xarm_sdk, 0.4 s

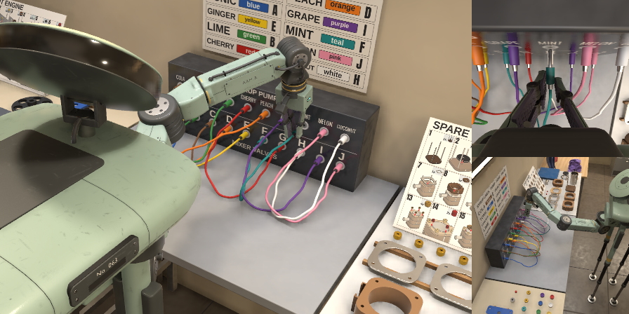R 880 -24 178, 23 0 -97, 1 -100 0, 15. Base. Camera -378 -583 923, 73 43 -52, 53 -85 4
arm.set_servo_cartesian([879.6, -24.5, 177.6, 180.0, -13.5, 0.3])
arm.set_gripper_position(104)
base.move(0.0, 0.0, 0.0)

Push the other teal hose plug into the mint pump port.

arm.set_servo_cartesian([890.8, -24.8, 177.6, 180.0, -13.6, 0.3])
arm.set_gripper_position(0)
base.move(0.0, 0.1, 0.0)
